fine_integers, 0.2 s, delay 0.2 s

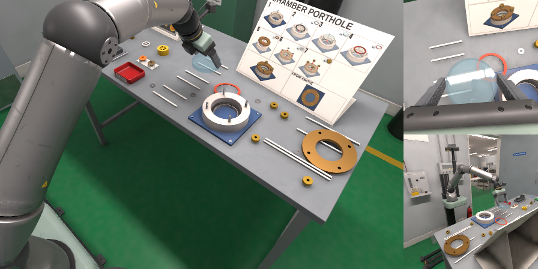R 765 149 135, 50 -6 -86, -12 -99 0, 96. Base. Camera 174 -328 621, 50 41 -76, 66 -75 2
76488,14924,13530,30010,-1747,8094,9630,0,0,0

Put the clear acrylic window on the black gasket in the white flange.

72320,5893,13476,29675,-3025,7933,8500,-2,-1,-1
